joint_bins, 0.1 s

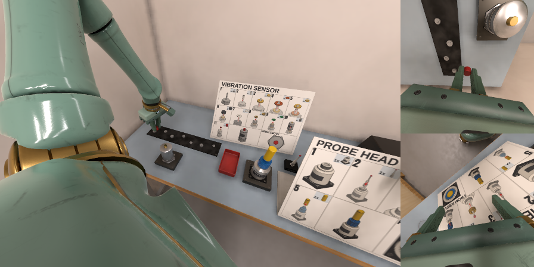R joints 123 32 -122 80 -92 95 -172, 548 -226 250, 0 0 -100, -5 100 0, 110. L joints -14 138 -39 120 119 -30 121, 270 546 125, -4 17 -98, -98 -22 0, 17. Torso joints 367. Base. Head 48 45. Camera 111 60 546, 47 53 -71, 74 -67 0

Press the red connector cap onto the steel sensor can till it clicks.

128 128 128 128 128 128 128 255 133 129 130 137 118 124 142 22 128 128 128 128 128 128
